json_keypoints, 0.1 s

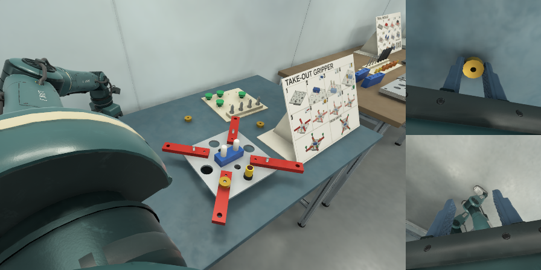R 310 -421 167, 0 0 -100, -68 -73 0, 60. L 212 772 26, 0 0 -100, 37 -93 0, 30. Base. Head 50 40. Camera 84 65 523, 49 59 -64, 76 -64 0
{"right": {"points": [309.1, -420.3, 287.0, 336.8, -391.1, 167.1, 282.2, -450.1, 167.0]}, "left": {"points": [211.6, 772.1, 146.3, 221.1, 748.7, 26.4, 202.3, 795.1, 26.3]}, "base": [0.0, 0.0, 0.000], "head": [0.871, 0.699]}

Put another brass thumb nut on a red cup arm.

{"right": {"points": [309.1, -420.5, 286.9, 336.7, -391.3, 167.0, 282.2, -450.3, 166.9]}, "left": {"points": [226.6, 746.4, 163.3, 231.2, 737.2, 43.3, 222.2, 755.2, 43.3]}, "base": [0.2, 0.0, 0.000]}
